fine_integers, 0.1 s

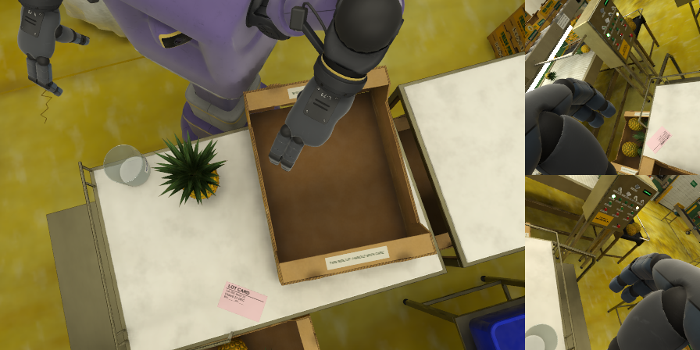R 414 37 554, -1 3 -100, 100 1 -1, 83, tips 17 -11 104, 26 92 107, 7 92 107. L 352 457 641, 0 0 -100, -100 0 0, 83, tips 17 11 104, 26 -92 107, 7 -92 107. Camera 530 497 1228, -16 -9 -98, -49 87 0
41380,3733,55432,-21924,-22126,-178,8260,1668,-1075,10425,2632,9175,10657,718,9175,10657,35224,45704,64128,22191,-22197,5,8260,1676,1078,10424,2632,-9176,10656,718,-9176,10656

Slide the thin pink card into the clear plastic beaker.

41728,4813,54225,-21066,-21726,-643,8260,1667,-1073,10425,2632,9174,10657,718,9174,10657,35249,45675,64141,22201,-22207,1,8260,1676,1078,10424,2632,-9176,10656,718,-9176,10656
